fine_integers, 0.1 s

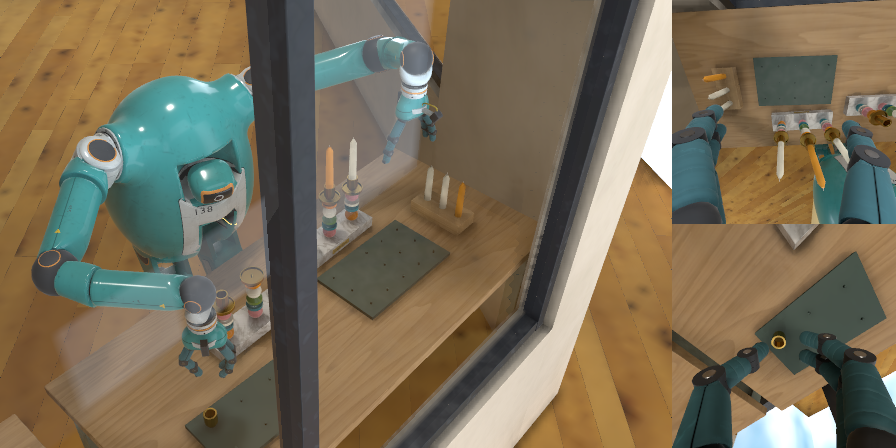R 511 -287 158, 0 0 -100, 54 84 0, 33, tips 0 -26 146, 12 25 147, -12 25 147. L 445 367 394, 0 0 -100, 0 -100 0, 126, tips 0 75 145, 12 -74 147, -12 -74 147. Base. Camera 1395 -740 1432, -55 50 -67, 67 74 1
51119,-28747,15830,-8906,-30089,-22,3340,0,-2563,14585,1152,2513,14654,-1151,2462,14686,44512,36681,39418,31392,-2,-9,12610,0,7514,14544,1151,-7408,14654,-1151,-7408,14654,0,0,0

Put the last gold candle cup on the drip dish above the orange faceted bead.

52614,-30425,13830,-6919,-30606,-18,3346,0,-2559,14591,1151,2524,14648,-1152,2433,14678,44510,36678,39419,31392,-2,-13,12610,0,7514,14544,1152,-7408,14653,-1151,-7408,14653,-4,-16,-4
